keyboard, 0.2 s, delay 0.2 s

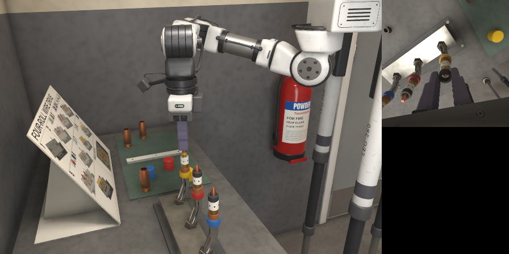R -26 299 633, 0 100 0, 5 0 100, 19. Base. Camera 494, -1 38 92, 100 3 0

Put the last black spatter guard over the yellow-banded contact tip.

> f7 x8
